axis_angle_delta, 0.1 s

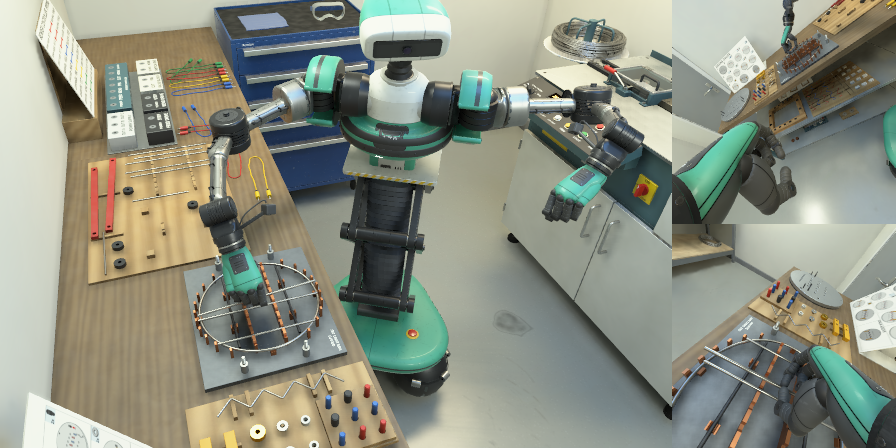R 644 -205 62, -17 15 -97, 85 53 -6, 0, tips 18 38 106, 19 52 108, 7 44 64, -10 43 57, -22 42 52. L 371 421 194, 1 0 -100, -68 73 -1, 5, tips 18 -32 106, 18 -61 108, 6 -44 74, -10 -41 66, -22 -39 59. Base. Camera 1446 130 965, -76 -16 -63, -22 98 1

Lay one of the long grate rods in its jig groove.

right position: 0.6 0.5 -0.7; rotation: 0.40 -0.59 -0.70 0.7; thumb: 0.0 0.4 -0.1; index: 0.1 -0.3 -0.2; middle: 0.0 0.0 0.1; ring: 0.0 0.0 0.0; little: 0.0 0.0 0.0
left position: 0.0 0.0 0.0; gripper: 0.6; thumb: 0.0 0.1 0.0; index: 0.0 0.1 0.0; middle: 0.0 0.0 0.0; ring: 0.0 0.0 0.0; little: 0.0 0.0 -0.1
